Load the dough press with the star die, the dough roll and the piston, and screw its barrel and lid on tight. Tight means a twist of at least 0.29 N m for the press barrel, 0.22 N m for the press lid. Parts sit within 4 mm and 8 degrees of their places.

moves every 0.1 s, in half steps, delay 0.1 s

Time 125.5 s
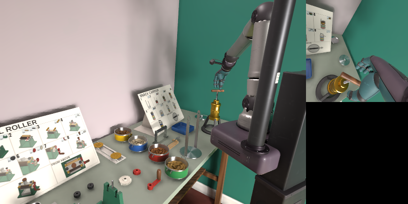C517 R608567556501600499488501599065t515507624i521587626m504587625r488587622l472589609e611473453

R502504502500424502500
R502504502501418504500
R502504502500400502500
R502504502500378502500e565528580
R502504502500360502500
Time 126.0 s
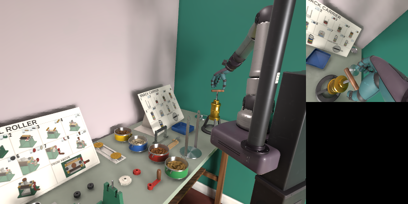C517 R609567557501600499437501578065t515507624i521587626m504587625r488587622l472589609e617475459

R502504502500352502500
R500506500498350502500
R500506500498350502500
R500508500498350500500
R500508500498350500500
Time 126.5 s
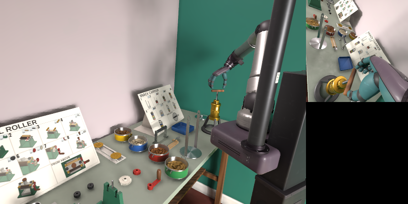C517 R608567557500600501404500471065t515507624i521587626m504587625r488587622l472589609e631488485

R498508498498350498500
R497508497497352497500
R499526496497366497500
R499548496497384497500
R499578496497414497500
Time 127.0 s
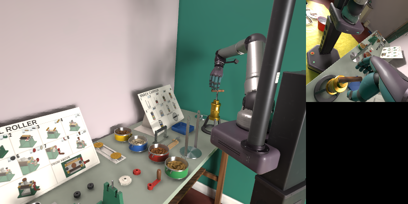C517 R608569557499600501466500406065t515507624i521587626m504587625r488587622l472589609e628499499

R497596497499440496500
R497596497500466498500
R500584498
R502562500
R502546500
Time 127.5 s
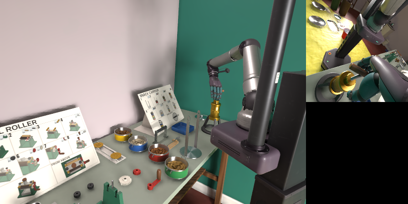C517 R607587557500600499501499400065t515507624i521587626m504587625r488587622l472589609e625506506

R502526498
hold
hold
hold
R502502500500502500500t500505500i500496500m500495500r500496500l501495500
R502500500t500512500i500489500m500488500r500489500l501488500
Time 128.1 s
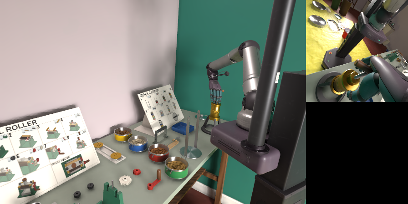C517 R608590557500600500501500400065t515507624i521587626m504587625r488587622l472589609e625507507

R502500500500504500500i500489500m500488500r500489500l500488500
R502502498500504500500t500511500i500488500m500488500r500488499l500489500
R502502498500504500500t500510500i500487500m500488500r500487499l500489500
R502504498500506500500t500510500i500487500m500488500r500487500l500488500
R502502500500518500500t500510500i500493500m500494500r500493500l500496500
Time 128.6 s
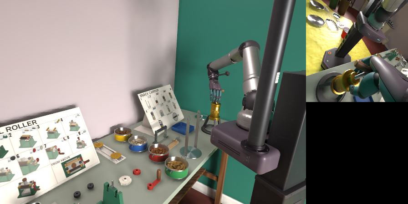C517 R608590557500600499498499400032t515523625i521570626m504569626r488569621l473571609e625507507

R500504502500536500500t500500499i500496499m500499499r500494500l500494500
R502504502502560500500t501513496i500490497m500497498
R502504500502582500500t504525492i499483495m500493497
R502502500502604500500t505533488i499478493m501490497
R502502500500620500500m501491497
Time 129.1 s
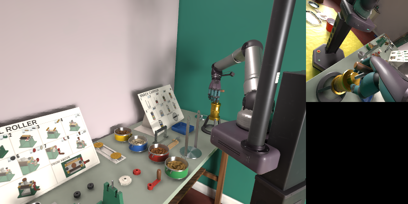C517 R608590557500600500463500407027t514525624i522569626m504566625r488561621l473563609e628506505

R502502500500632500500t506533487i498477492m501489496r500498500l500498500
R502502500500636500500
R504502499500638502500e511432420
R504502499502636502500
R503502497502636500500
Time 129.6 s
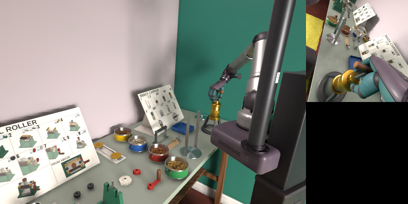C517 R608590557500600499403500476026t514526624i521569626m504565625r488559621l472561609e635497494

R502504498502636500500
R501504496500636500500
R503504495502636500500
R503504495502636500500
R501504496502632498500
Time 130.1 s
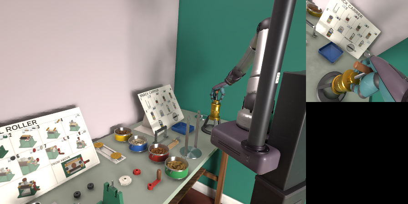C517 R609590557500600499434500575026t514526624i521569626m504565625r488559621l472561609e626481473

R501504496500608498500
R501504496502582500500
R501504496502560500500
R499504496500552498500e428494489
R500504498500548498500
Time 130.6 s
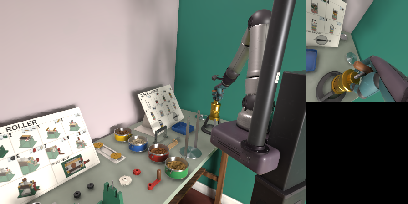C517 R609590557500600500487500599026t515526624i521569626m504565625r488559621l472561609e614477468

R500504498500548500500
R500504498500550500500
R500504498500550500500e384516495
R500502498500550498500e384524495
R500502498500550498500t506532488i499476492m501491497
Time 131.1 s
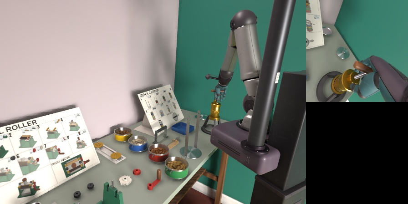C517 R609590556499600500523500597026t515526624i521569626m504565625r488559621l472561609e594478467

R500504498500556498500e380542496
R502504498498576498500
R500504498500596498500
R498504498500616498500e325628515
R498504500502626498500
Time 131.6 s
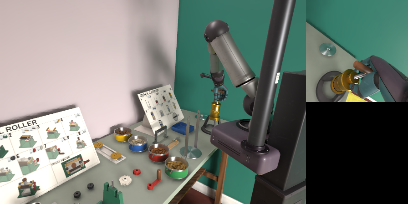C517 R609590556500600499568501573026t517526624i522569626m504564625r488559621l472561609e567489466

R498504502502634500500
R498504502500636500500
R498504502500638500500
R499504504498636500500
R499504504498636500500
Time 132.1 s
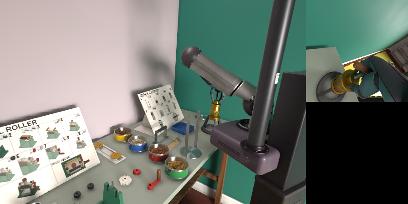C517 R608590556501600501597500476026t515526624i522569626m504565626r488559621l472561609e545520481

R499504504498636502500
R501504504498636502500
R503506503498636502500e592522600
R503506503498626502500e600494582
R503504503499614504500e596478563
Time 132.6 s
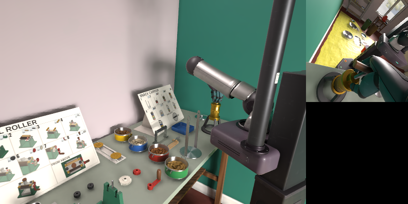C517 R607591557502600500543499410026t515526624i522569626m504565626r488559621l472561609e555528499

R502504502501592504500
R502504502501572504500e559480528
R502506500501546504500
hold
R502504500
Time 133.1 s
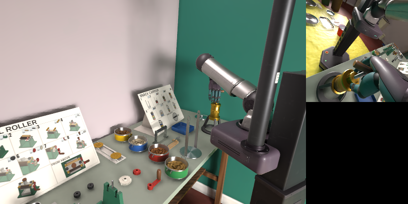C517 R607591557501600500487500401026t516526624i522569626m504565625r488559621l472561609e569525508

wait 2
Rt503520494i499485496m500494498
R502502500500500500500t500503500i500497500m500499500
R502500500t500498500i500502500m500502500r500502500l500502500
Rt500496500i500504500m500504500r500504500l500504500
R504500499t500493499i500507499m500508499r500512500l500512500e506492499
